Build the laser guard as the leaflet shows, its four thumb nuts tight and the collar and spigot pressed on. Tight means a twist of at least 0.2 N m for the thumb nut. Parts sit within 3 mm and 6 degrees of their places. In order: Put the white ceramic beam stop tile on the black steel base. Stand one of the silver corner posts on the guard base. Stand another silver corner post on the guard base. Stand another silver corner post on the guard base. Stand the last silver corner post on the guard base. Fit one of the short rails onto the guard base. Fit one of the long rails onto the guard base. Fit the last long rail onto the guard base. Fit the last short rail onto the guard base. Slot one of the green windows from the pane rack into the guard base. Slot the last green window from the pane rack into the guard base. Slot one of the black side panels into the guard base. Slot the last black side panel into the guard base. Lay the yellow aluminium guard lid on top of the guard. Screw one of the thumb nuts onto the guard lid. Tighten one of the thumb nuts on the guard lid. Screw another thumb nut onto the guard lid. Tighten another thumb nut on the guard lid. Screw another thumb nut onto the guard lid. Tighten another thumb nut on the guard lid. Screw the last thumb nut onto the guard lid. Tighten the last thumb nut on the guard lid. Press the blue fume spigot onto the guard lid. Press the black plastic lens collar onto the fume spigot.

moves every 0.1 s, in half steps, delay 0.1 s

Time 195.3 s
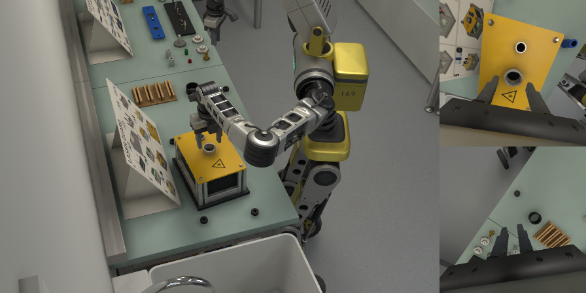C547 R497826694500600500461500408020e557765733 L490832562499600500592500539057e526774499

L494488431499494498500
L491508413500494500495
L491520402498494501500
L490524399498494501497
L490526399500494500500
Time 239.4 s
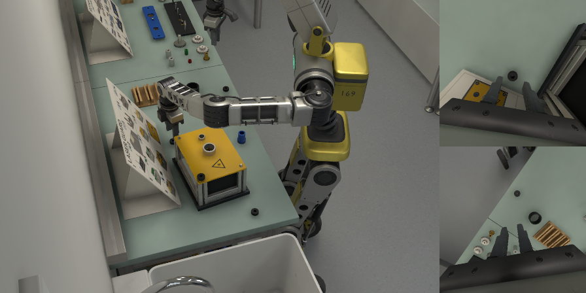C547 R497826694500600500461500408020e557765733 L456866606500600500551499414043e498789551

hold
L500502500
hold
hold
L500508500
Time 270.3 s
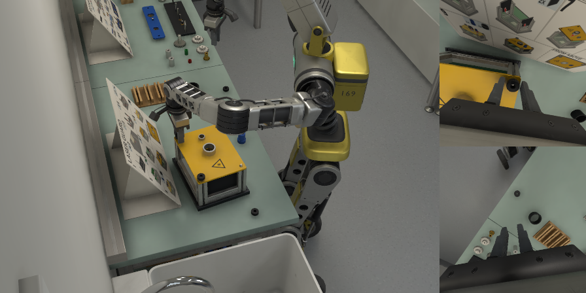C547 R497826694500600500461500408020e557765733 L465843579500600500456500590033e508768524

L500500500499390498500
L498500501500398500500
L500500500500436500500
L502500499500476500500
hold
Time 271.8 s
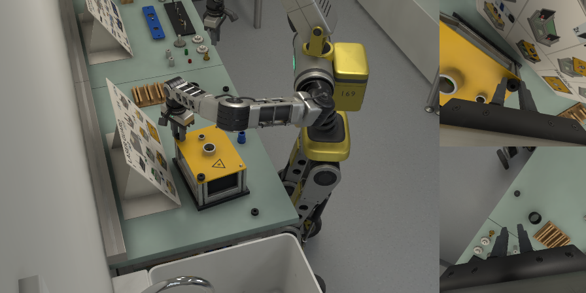C547 R497826694500600500461500408020e557765733 L465843579500600500433500574024e508768525

L500500500500610500500
L500500500498610501500
L500500500498610501500
L500500500500610500500
L500500500500610500500
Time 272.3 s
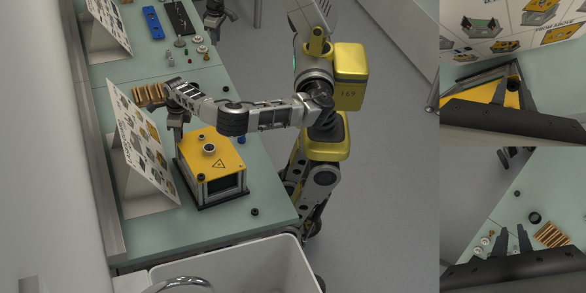C547 R497826694500600500461500408020e557765733 L465843579500600500527500596024e508771523

L500500500500610500500e499506498
L500500500500610500500
L500500500500610500500
L500500500500610500500
L500500500500610500500
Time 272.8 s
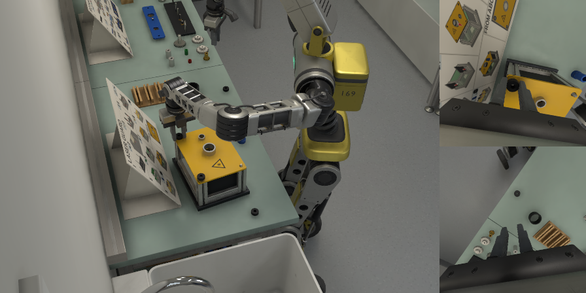C547 R497826694500600500461500408020e557765733 L465843579500600500596500528024e507774522

L500500500500610500500e501504497
L500500500501610502500
L500500500501610502500
L500500500500610500500
L500500500501610502500
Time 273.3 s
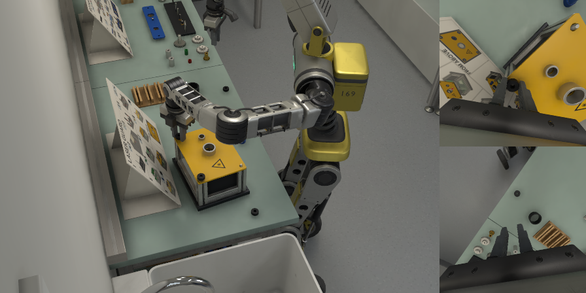C547 R497826694500600500461500408020e557765733 L465843579501600500574500433024e507776522

L500500500501610502500e501502497
L500500500500610500500
L500500500500610500500
L500500500500610500500
L500500500500610500500
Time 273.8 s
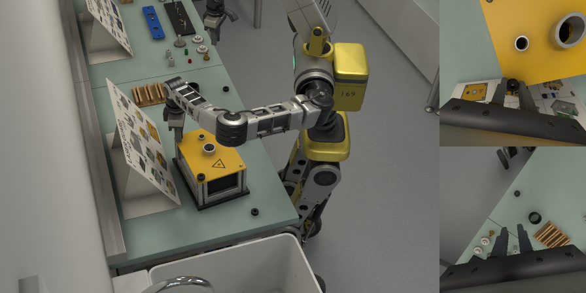C547 R497826694500600500461500408020e557765733 L465843579500600500483500401024e507778522

L500500500500602500500e501502497
L500500500500566500500
hold
hold
hold
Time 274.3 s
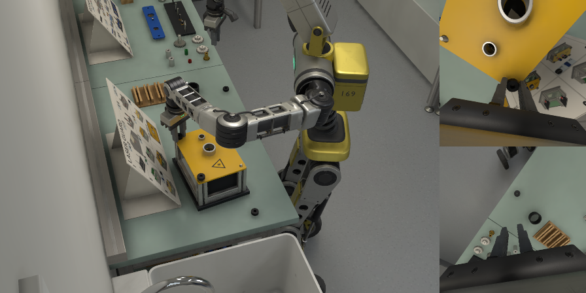C547 R497826694500600500461500408020e557765733 L465843579500600499431500428024e507779521

L500500500500500500510
L500500500500500500509
hold
hold
L500500500500476500500
L500500500500434500500
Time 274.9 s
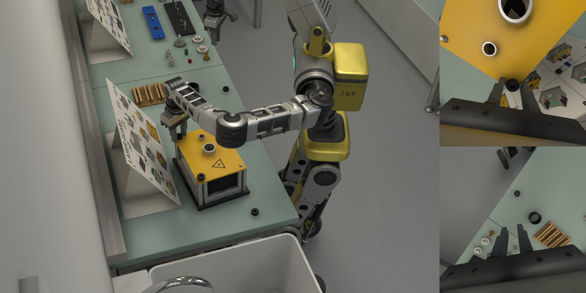C547 R497826694500600500461500408020e557765733 L465843579500600500431500428033e507779521

L500498500500404500500
L500498500500392500500e501490502
L500500500500390500500
L500500500502392499500
L500500500500392500500
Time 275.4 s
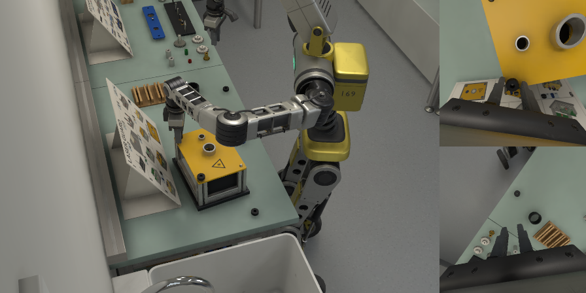C547 R497826694500600500461500408020e557765733 L465843579500600499505499400033e507778522

L500500500500392500500e500488504
L500500500500392500500
L500498500501392502500
L500500500500416500500
L500500500500458500500
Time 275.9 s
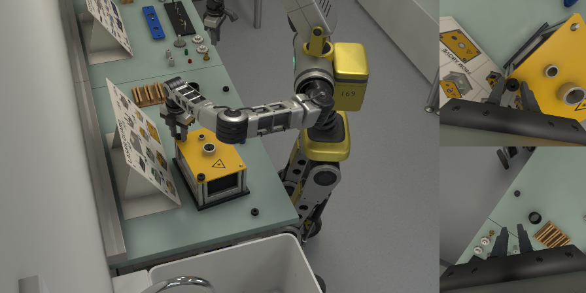C547 R497826694500600500461500408020e557765733 L465843579500600500586500450033e507776522

L500500500500488500500
hold
L500498500500500500467
hold
hold
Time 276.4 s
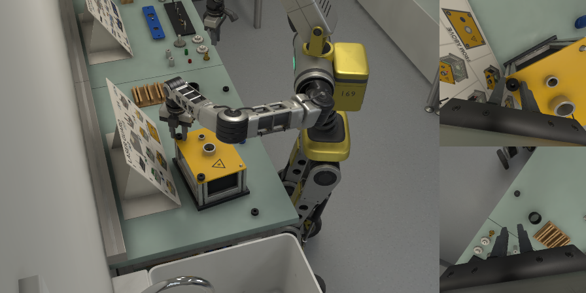C547 R497826694500600500461500408020e557765733 L465843579500600500594500467025e507776522

hold
L500500500500526500500
L500500500500568500500
L500502500500596500500
L500502500500606500500e498506501
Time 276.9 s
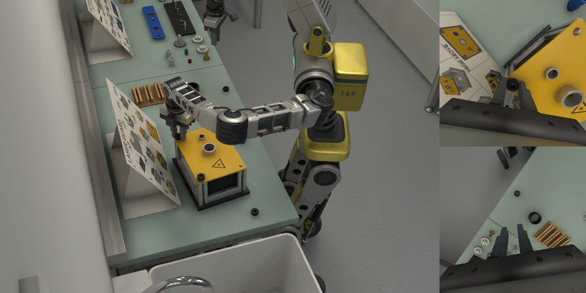C547 R497826694500600500461500408020e557765733 L465843579500600500579500439025e507776522

L500504500500608500500
L500504500500610500500
L500504500500610500500e501504497
L502504499500612500500
L502504499500612500500
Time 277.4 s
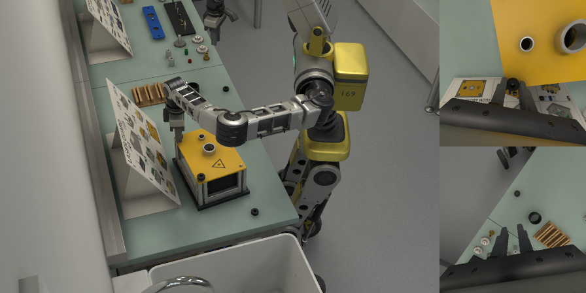C547 R497826694500600500461500408020e557765733 L464843579500600500494500400025e507778521

L502502499500612500500
L500502500500588500500
L500502500498546501500
hold
L500502500500504500500
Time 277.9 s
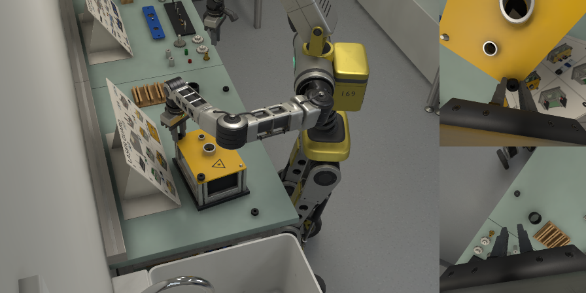C547 R497826694500600500461500408020e557765733 L465843579500600500431500427025e507780521

hold
hold
R504510494500498500500 L500502500500502500515
R509524486500496500506 L500500500
R520544475500494500500 L500486500
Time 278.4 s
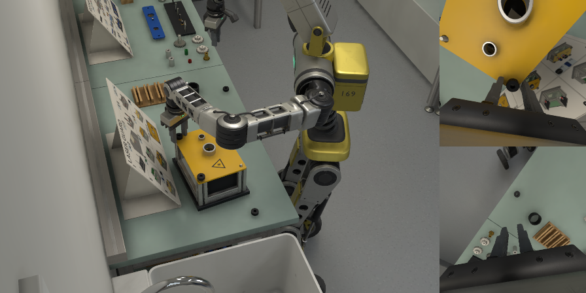C547 R497828693500600500462500407021e557765733 L465843579500600500430500428040e507780521

R527560465500492500505 L500464500500498500500
R533572459500492500500e484500493 L500442500500490500500e505468502
R532580457500490500506e476492488 L501430504500480500500
R527586465500490500500e464488480 L504440516500478500500
R518592475500490500504e455486473 L509460527500480500500
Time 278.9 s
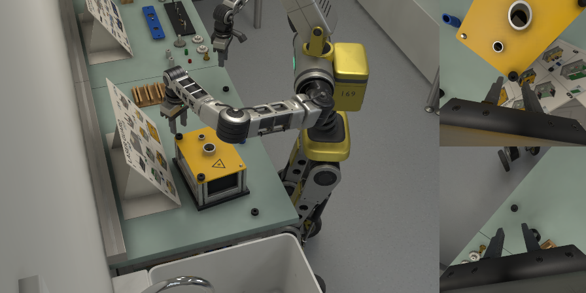C547 R505846683500600500469500405037e554766731 L465831580500600500438500422040e508774521

R510590487500490500500e453500474 L508478531500482500500
R506582493500492500500e456508477 L509490529500486500500
R502560499498496501500e465504477 L506496519500492500500
R500538500e476502484
R500518500
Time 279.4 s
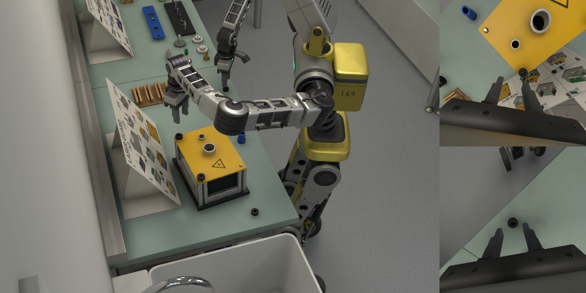C547 R507866681500600500476500403041e542765724 L467827586500600500448500415040e507771526

hold
hold
hold
R500508500500498500500
R500518500
R500528500
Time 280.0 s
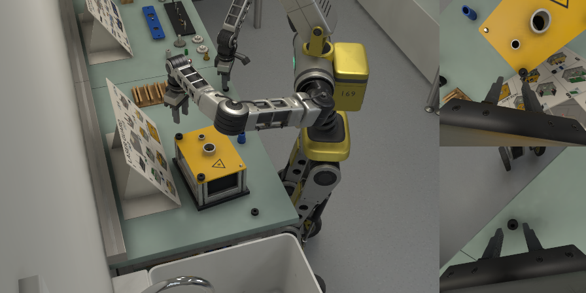C547 R507868680500600500476500403041e540766724 L467827586500600500447500415040e507771526

R500532500
R500526500
R500518500
R500510500
R500504500
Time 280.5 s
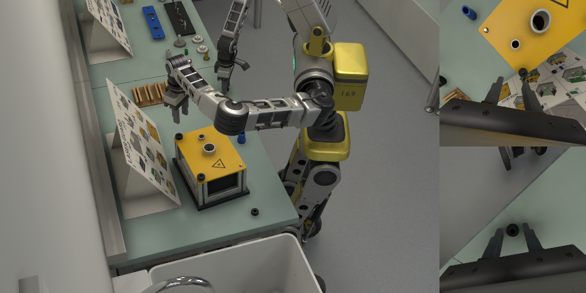C547 R507875680500600500477500403041e537769722 L467827586500600500447500415040e507771526

hold
R500500500502500499460
hold
hold
hold
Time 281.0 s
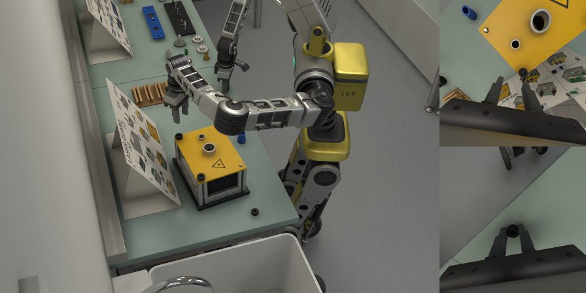C547 R507876680500600501476501403025e536769722 L467827586500600500447500415040e507771526

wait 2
R500490500
R500476500
R500458500498498501500
R500444500500496500500
R500436500500490500500
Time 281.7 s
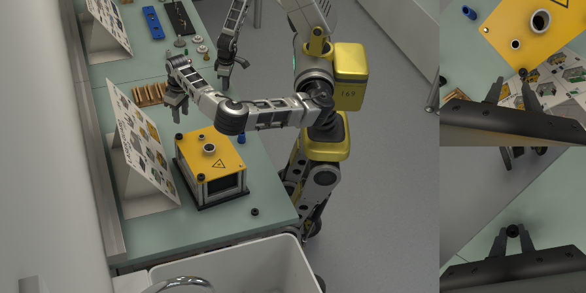C547 R507871680500600500477500403025e539767723 L467827586500600500447500415040e507771526

R500436500499484498500
R500452500499484498500
R500470500500488500500
R500486500
hold
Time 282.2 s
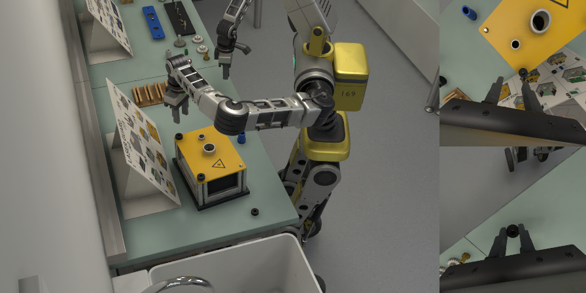C547 R507857680500600500488500401025e546760725 L467827586500600500447500415040e507771526

hold
hold
B500500503
B500500511
B500500523
R499500498 L501500497 B500500535
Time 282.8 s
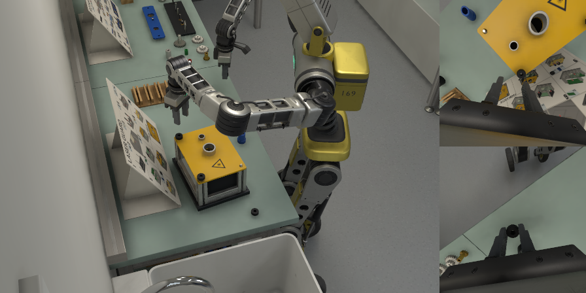C547 R505856679500600500491500400025e545760725 L467827583500600500449500414040e508771525

B500500547
B500500557
R499500498 L499500498 B500500565
B500500571
L501500497 B500500575
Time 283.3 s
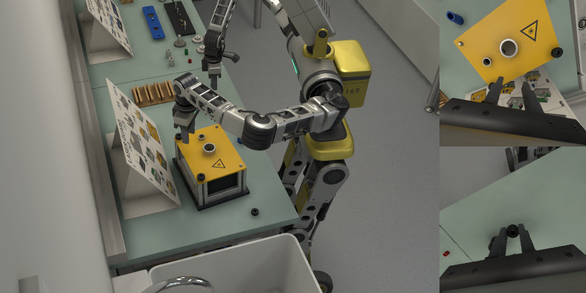C547 R493856660500600500511500401025e524760714 L475826559500600500467500405040e525771511

B500500578
B500500579
B500500577
B500500573
B500500568
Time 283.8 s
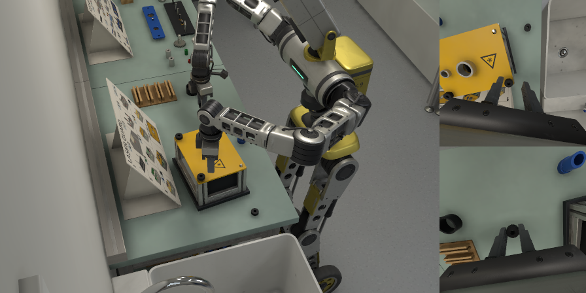C547 R483856631500600500539500408025e497760691 L495827529500600500496500400040e556771496

B500500561
B500500552
L498500501 B500500541
B500500530
L499500503 B500500518
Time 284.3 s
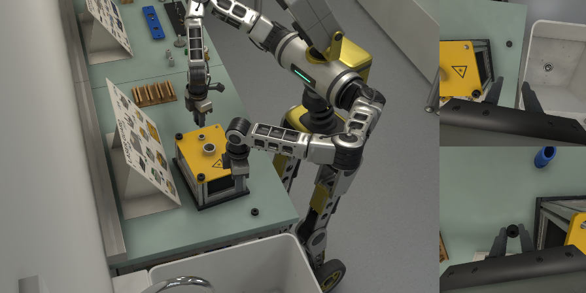C547 R481856609500600500556500417025e482760670 L512827512500600500515500401040e581771492

R499500503 L499500503
hold
hold
hold
hold
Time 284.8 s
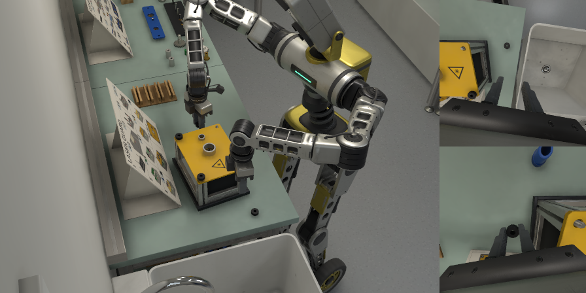C547 R481856608500600500558500418025e481760667 L514827511500600500517500402040e584771492

R500486500500498500500
R502468499500496500500
R505440496500492500500
R510422492500490500500
R520426481500490500500
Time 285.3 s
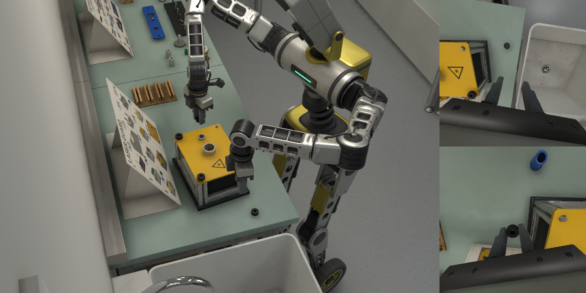C547 R481847607500600500561500421025e483758670 L514827510500600500517500402040e584771492

R535444469502490499500
R550458452502488499500
R559466442500488500500e499476444
R555482450500490500500e491496450
R540500465499492498500e490504459
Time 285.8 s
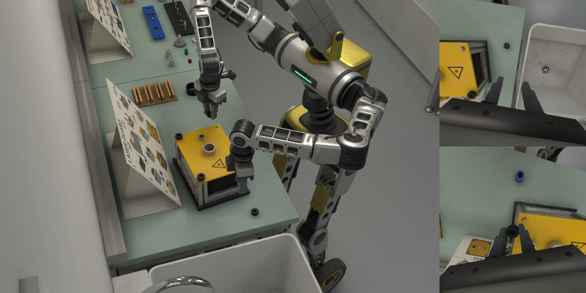C547 R493834596499600500569501427025e485749663 L514827510500600500517500402040e584771492

R520518481e491506471
R505526491499498498500
R501520497
hold
hold
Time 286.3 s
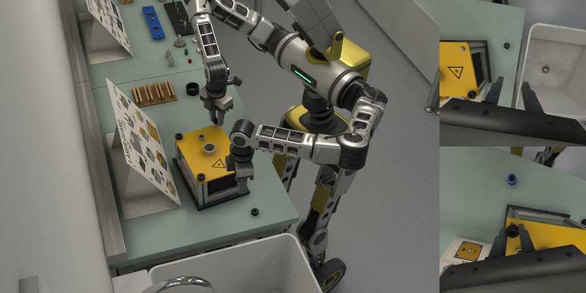C547 R497838592501600500571500430025e483751655 L514827510500600500517500402040e584771492

hold
R498508501499500503500
R498516501
R500518500
R500514500
R500508500
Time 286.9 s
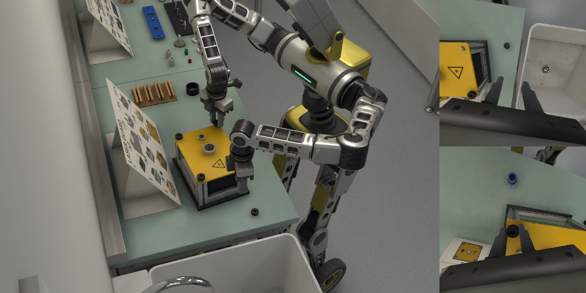C547 R497841592500600500571500430025e482751654 L514827510500600500517500402040e584771492

hold
hold
R500502500500544500500e494512502
R500502500500590500500e496508500
R500502500500610500500
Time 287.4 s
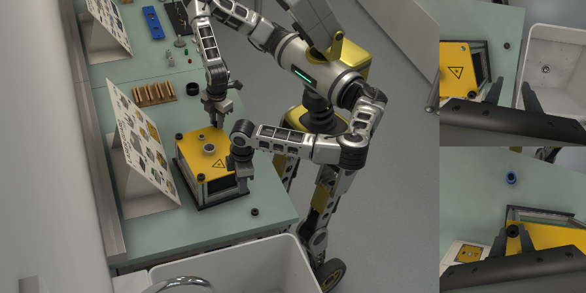C547 R497842593499600500562500422025e482752654 L514827510500600500517500402040e584771492

R500502500500612500500e499502498
R500502500500612500500e498506501
R500502500500612500500e499500498
R500502500500612500500e498504501
R500502500500612500500
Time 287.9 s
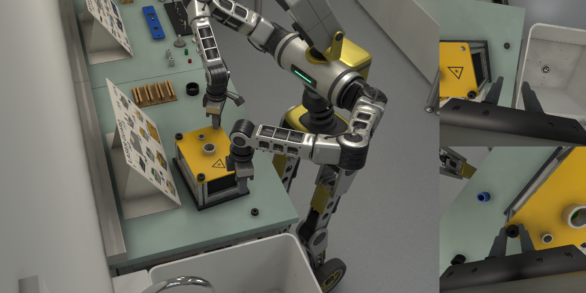C547 R497842593500600501466500406025e482752654 L514827510500600500517500402040e584771492

R502502499500612500500e501496497
R502502499500612500500e496506501
R502502499499612498500
R502502499500612500500e499502503
R502502499500612500500e495506504
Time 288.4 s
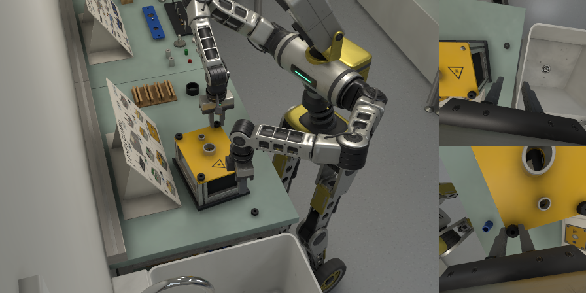C547 R497842593500600501402501481025e482752654 L514827510500600500517500402040e584771492

R502502499498612501500
R502502499500612500500e500498500
R501502497500612500500e497506503
R501502497500612500500
R501502497500612500500e496504501
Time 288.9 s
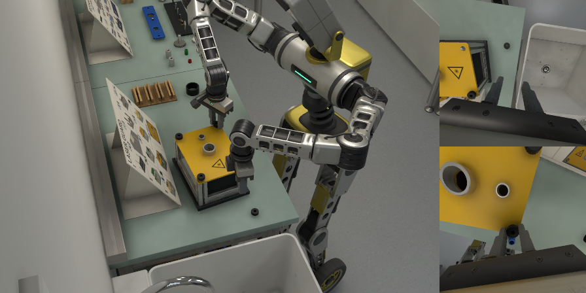C547 R497842593500600500433500574025e482753654 L514827510500600500517500402040e584771492

R501502497500612500500
R501502497500612500500e501494497
R501502497500612500500e498502501
R499502498498612501500e499504503
R501502497498612501500
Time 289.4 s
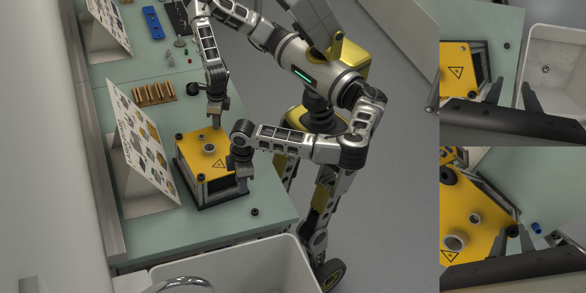C547 R497842593500600500529500596025e482752654 L514826510500600500517500402040e584771492

R501502497500606500500e508484493
R501502497500568500500
hold
hold
hold
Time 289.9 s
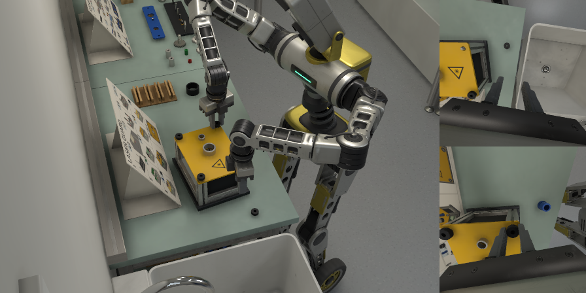C547 R497842593500600500585500553025e483750653 L514826510500600500517500402040e584771492

R500500500500500500500
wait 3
R500500500500500500510
R500500500500500500508
hold
hold
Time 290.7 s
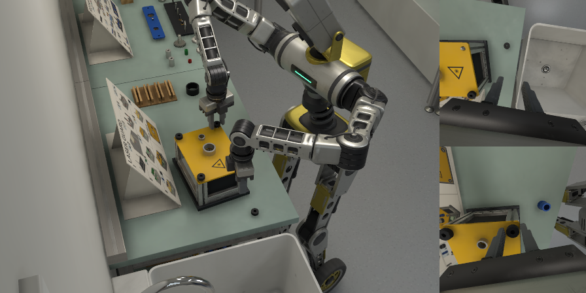C547 R497842593500600500585500553033e483750653 L514826510500600500517500402040e584771492

R500500500500482500500
R499500498500440500500
R499502498500404500500e488520509
R500500500498390501500
R501500502500388500500
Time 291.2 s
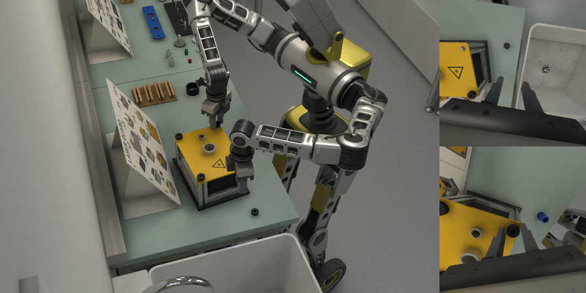C547 R497842592500600500550500587033e482752654 L514827510500600500517500402040e584771492

R500500500500388500500e490520506
R500500500500388500500
R500500500500388500500e491520506
R500500500500388500500
R500500500500388500500
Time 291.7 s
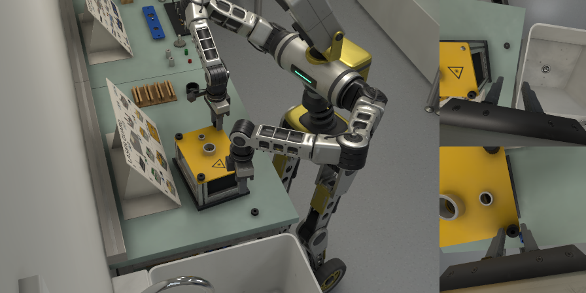C547 R497842593501600500451500587033e480757656 L514827510500600500517500402040e584771492

R500500500500388500500e493516503
R500502500500388500500
R500500500500388500500
R500500500500388500500
R500500500500388500500e502498499
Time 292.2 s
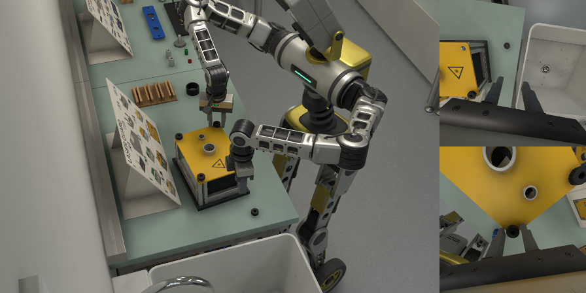C547 R497842593500600500400500503033e478760657 L514827510500600500517500402040e584771492

R500500500500388500500
R500500500500388500500
R500500500500388500500
R500500500500388500500e502496499
R500500500500388500500
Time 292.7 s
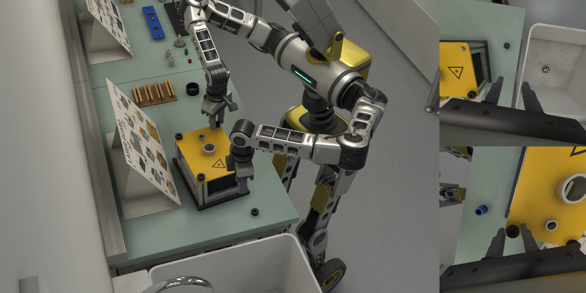C547 R497842592500600500447500416033e478761657 L514827510500600500517500402040e584771492

R500500500500388500500
R500500500500388500500
R500500500500388500500e502494499
R500500500502388499500
R500500500500388500500
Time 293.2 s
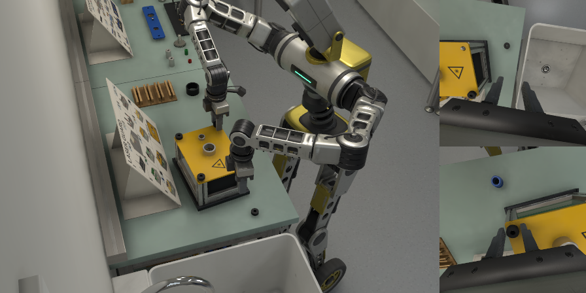C547 R497842593500600500545500411033e478761657 L514826510500600500517500402040e584771492

R500500500500388500500
R500500500500388500500e502496499
R500500500500388500500
R499500498500406500500
R500500500500448500500
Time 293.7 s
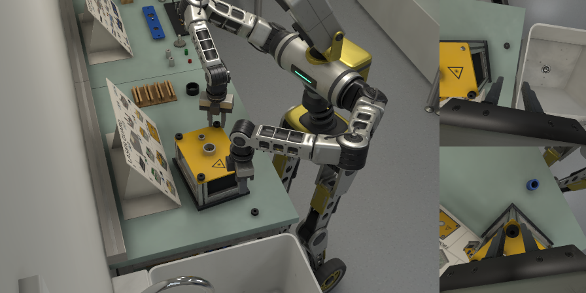C547 R497842592500600500600500492033e478760657 L514827510500600500517500402040e584771492

hold
R500500500501498502500
R500500500501500502467
R500500500500500500500
hold
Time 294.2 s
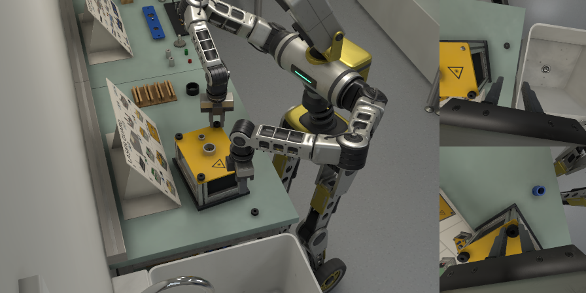C547 R497842592499600500600501506024e478761657 L514827510500600500517500402040e584771492

hold
R500500500500518500500
R500500500500560500500
R500500500500596500500
R500500500500610500500e505488496
